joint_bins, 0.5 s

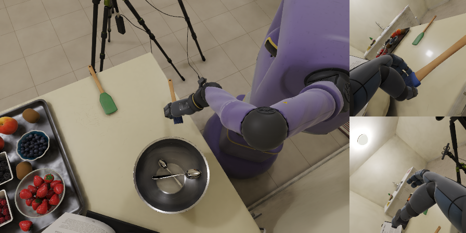R joints 91 31 -45 136 -139 79 -26, 405 -26 535, 27 96 4, 96 -27 -10, 83, tips 17 -11 104, 26 92 107, 7 92 107. L joints -50 135 25 125 -138 57 -57, 472 323 96, 4 2 -100, -90 -44 -4, 31, tips 16 -14 105, 26 -61 106, 7 -61 106. Torso joints 377. Camera 416 696 937, 6 -39 -92, -96 -28 5

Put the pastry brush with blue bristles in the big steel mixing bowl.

128 128 128 128 128 128 128 255 128 128 128 128 128 128 128 128 128 148 98 116 167 69 185 168 51 128 128 128 128 128 128 128 128 128 128
